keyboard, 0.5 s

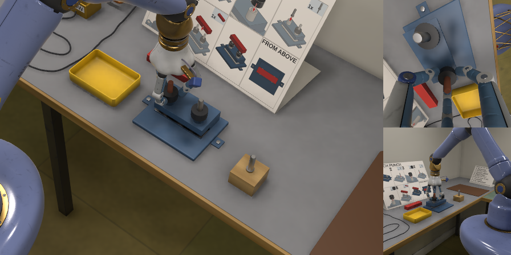R 32 1033 931, 0 100 0, -100 0 -3, 33, tips 0 -25 146, 23 13 146, -19 11 146. Base. Camera 1104, 6 78 63, 100 -8 0

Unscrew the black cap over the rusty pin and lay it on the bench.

> d1 e64 z7 thumb 0 -3 0 index 4 2 0 middle -3 2 0
